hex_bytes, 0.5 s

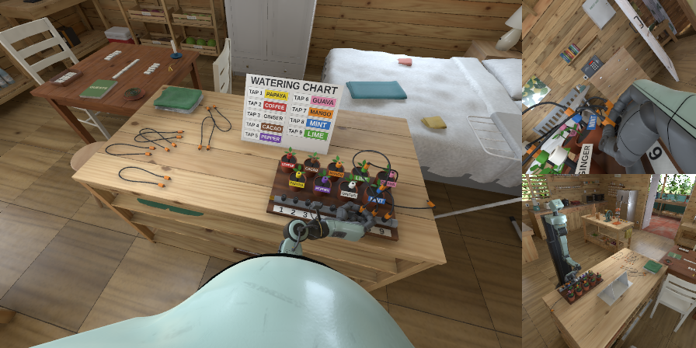R 356 659 353, 66 16 74, 75 -2 -66, 0, tips 23 44 128, 25 67 130, 9 54 76, -13 52 68. Base. Camera 1548, 0 79 61, 100 0 0

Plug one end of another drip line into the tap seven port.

800800800800800800FFF800800800800800800800800800800800800800800800
